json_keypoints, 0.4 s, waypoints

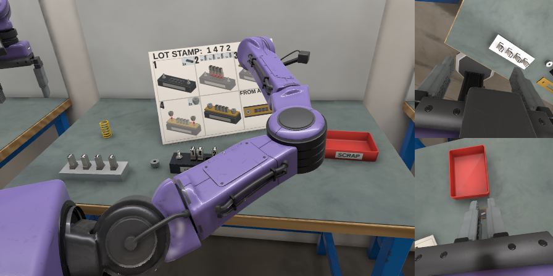R 411 -707 142, -26 -58 -77, -92 40 1, 14. L 557 -6 249, 0 0 -100, 0 -100 0, 94. Camera -242 -290 519, 84 -19 -52, -25 -97 -5
{"right": {"points": [441.7, -636.6, 234.9, 426.6, -713.3, 142.3, 395.3, -699.8, 142.5]}, "left": {"points": [556.5, -6.2, 369.0, 556.6, -63.2, 249.1, 556.7, 50.8, 249.0]}}

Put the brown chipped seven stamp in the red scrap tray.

{"right": {"points": [434.3, -734.9, 213.9, 413.5, -809.8, 121.9, 395.1, -802.0, 121.9]}, "left": {"points": [556.6, -5.7, 369.0, 556.6, -62.8, 249.0, 556.7, 51.2, 249.0]}}
